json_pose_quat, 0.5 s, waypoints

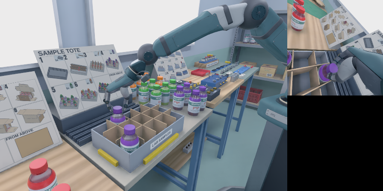R 699 -302 108, 0 0 -100, 90 -45 0, 28, tips 15 23 124, 21 67 125, 4 66 125. Base. Camera 888 293 412, -42 -83 -37, -90 44 3
{"arm": {"position": [0.699, -0.302, 0.108], "rotation": [0.001, -0.850, -0.527, 0.001], "gripper": 0.028, "thumb": [0.015, 0.023, 0.124], "index": [0.021, 0.067, 0.125], "middle": [0.004, 0.066, 0.125]}, "base": [0.000, 0.000, 0.000]}

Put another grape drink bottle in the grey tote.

{"arm": {"position": [0.699, -0.303, 0.108], "rotation": [-0.002, -0.851, -0.525, 0.002], "gripper": 0.053, "thumb": [0.015, 0.011, 0.125], "index": [0.022, 0.080, 0.126], "middle": [0.004, 0.079, 0.125]}}
